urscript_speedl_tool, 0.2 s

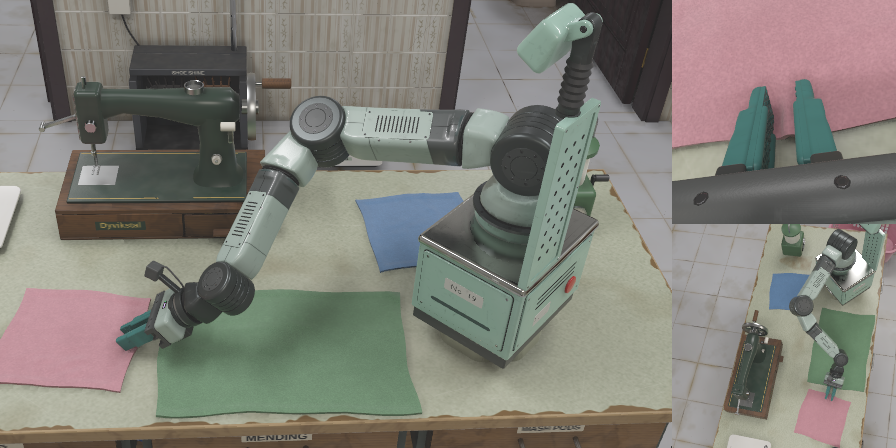R -315 1130 1102, -80 59 5, 6 0 100, 20. Camera 1951, 3 61 79, 100 -5 0

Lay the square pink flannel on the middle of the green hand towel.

speedl(in_tool([-0.003, -0.001, -0.004, 0.00, 0.00, 0.00]), a=5)
rq_move(229)
